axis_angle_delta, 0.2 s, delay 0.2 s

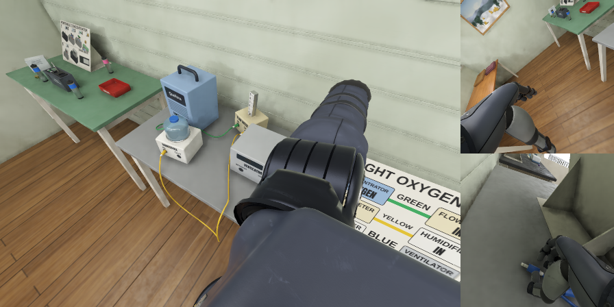R -94 -724 14, -15 -24 -96, -87 49 1, 11, tips 17 29 106, 18 66 108, 6 43 74, -10 40 66, -21 39 59. L 430 218 448, 0 0 -100, -100 0 0, 96, tips 15 12 123, 21 -106 124, 4 -106 125, -13 -107 122, -28 -104 102. Base. Head -58 50. Camera 91 -66 721, 34 -55 -77, -85 -53 0

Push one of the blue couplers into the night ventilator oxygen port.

right position: 0.0 -0.1 -1.0; rotation: 0.81 0.59 -0.01 0.5; gripper: 1.2; thumb: 0.0 0.1 0.0; index: 0.0 0.0 0.0; middle: 0.0 0.0 0.0; ring: 0.0 0.0 0.0; little: 0.0 0.0 0.0
left position: 0.0 0.0 0.0
base: 0.0 0.0 0.0
head: 0.1 0.0
